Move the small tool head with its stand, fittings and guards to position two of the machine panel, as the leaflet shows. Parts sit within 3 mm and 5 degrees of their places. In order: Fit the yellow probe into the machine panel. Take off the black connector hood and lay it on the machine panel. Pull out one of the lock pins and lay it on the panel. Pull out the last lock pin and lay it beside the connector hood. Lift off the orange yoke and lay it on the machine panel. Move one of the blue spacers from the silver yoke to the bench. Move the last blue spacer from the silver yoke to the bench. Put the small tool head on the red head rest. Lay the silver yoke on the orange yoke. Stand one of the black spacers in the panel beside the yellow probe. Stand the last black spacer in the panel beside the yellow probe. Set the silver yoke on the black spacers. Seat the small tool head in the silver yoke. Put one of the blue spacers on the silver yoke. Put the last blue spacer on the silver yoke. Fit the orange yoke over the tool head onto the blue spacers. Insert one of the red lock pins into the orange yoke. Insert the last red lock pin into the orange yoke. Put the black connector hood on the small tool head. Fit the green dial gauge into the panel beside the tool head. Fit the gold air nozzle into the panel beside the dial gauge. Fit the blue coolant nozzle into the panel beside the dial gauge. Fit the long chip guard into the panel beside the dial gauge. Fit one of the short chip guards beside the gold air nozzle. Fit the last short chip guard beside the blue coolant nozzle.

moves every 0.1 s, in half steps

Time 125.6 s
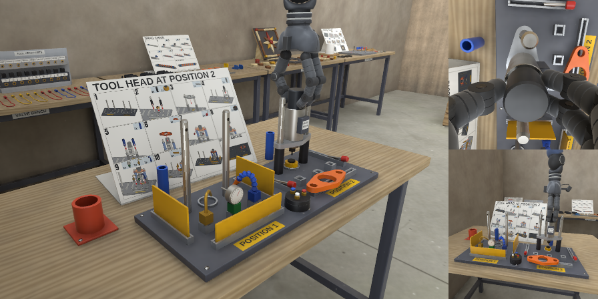C521 R547552473503600499566497425038t500470677i515530678m485530678e636427426

R500452496t500492500i500508500m500507500
R498436495t500492500m500507500
R491432489e490468487
R468434468
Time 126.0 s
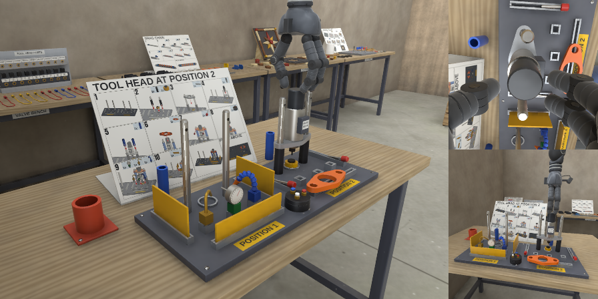C521 R547541472503600499566497425053t500462677i515537679m485537679e637421424

R443440447
R417456432
R397468426500500500500e425484494
R385486429e411494496
